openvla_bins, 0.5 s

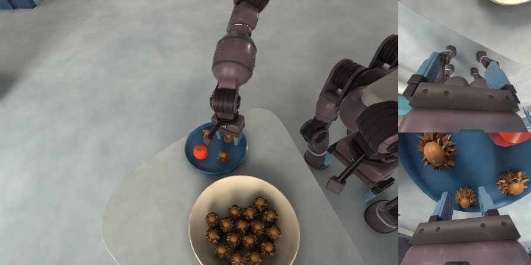R 105 13 839, 16 60 78, -85 -31 41, 53. L 338 96 539, 15 60 78, -46 -66 59, 94. Camera 1113, -15 -60 -78

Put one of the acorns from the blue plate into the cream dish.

128 128 128 128 128 128 82 128 128 128 128 128 128 255
